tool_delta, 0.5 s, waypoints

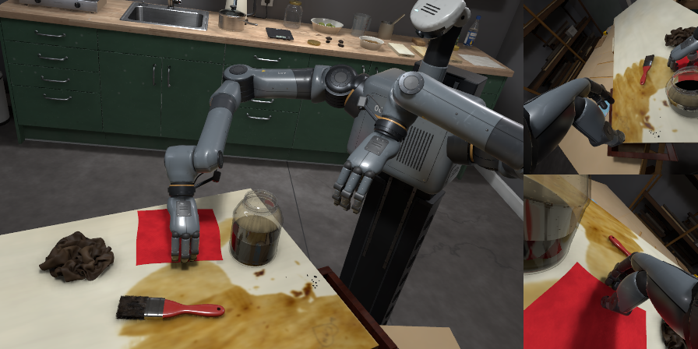R -77 755 811, 0 100 -1, 22 -1 -98, 22, tips 17 27 123, 25 66 125, 6 66 124, -14 66 121. L 257 496 752, 0 100 1, 62 -1 79, 58, tips 17 -10 124, 27 -84 125, 6 -84 125, -16 -84 121. Camera 1684, 7 53 84, 99 -14 0

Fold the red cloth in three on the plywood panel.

R500500504500500500499t500501500i500499499m500500499r500500500 L501500500500500500499t500500500i500500500m500500500r500501500
